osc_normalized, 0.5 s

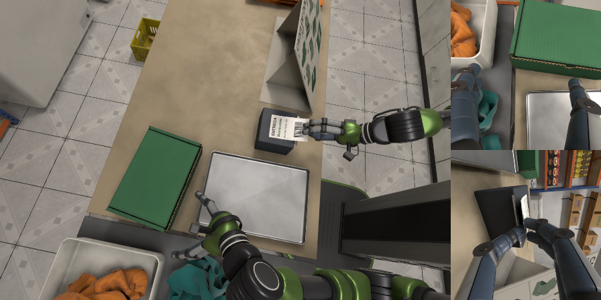R 388 -155 93, 98 5 -21, 21 1 98, 0, tips 0 -8 145, 12 4 147, -12 7 146. L 648 190 118, 67 -3 -74, -4 -100 0, 126, tips 0 75 146, 12 -74 147, -12 -74 147. Base. Camera 590 201 727, 3 -34 -94, -97 -24 5

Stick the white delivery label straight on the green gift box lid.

[0.036, -0.001, 0.082, 0.008, -0.052, 0.001, 1.00, 0.000, 0.000, 0.000, 0.000, 0.000, 0.000, 0.000, 0.000, 0.000, 0.000, 0.000, 0.000, 0.000, 0.000, 0.000, -1.00, 0.000, 0.000, 0.000, 0.000, 0.000, 0.000, 0.000, 0.000, 0.000, 0.000, 0.000, 0.000]
